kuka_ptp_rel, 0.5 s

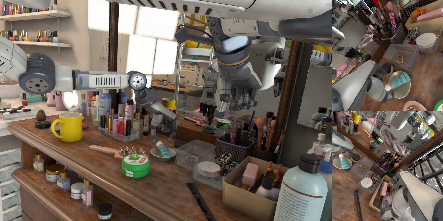R joints 79 64 -77 108 -120 68 -133, 502 -240 207, 1 0 -100, 100 1 1, 28, tips 16 17 107, 16 77 108, 6 44 74, -10 40 66, -21 39 60. L joints 57 4 -48 48 39 -55 0, 610 9 61, 1 2 -100, -87 50 0, 23, tips 15 -20 124, 15 -73 125, 6 -44 74, -10 -40 66, -21 -39 59. Torso joints 581. Camera 20 -411 325, 80 56 -22, 59 -80 8

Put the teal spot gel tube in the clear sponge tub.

L: PTP_REL {A1 -0.90, A2 -1.51, A3 0.32, A4 -5.54, A5 0.98, A6 4.75, A7 -3.42}
L: GRIP(23.4)
L: SET_thumb({thumb_x 0.1, thumb_y 4.4, thumb_z 0.0})
L: SET_index({index_x 0.0, index_y -4.3, index_z 0.1})
L: SET_middle({middle_x -0.2, middle_y 0.0, middle_z 3.3})
L: SET_ring({ring_x 0.3, ring_y 0.0, ring_z 2.0})
L: SET_little({little_x -0.5, little_y 0.0, little_z 2.0})
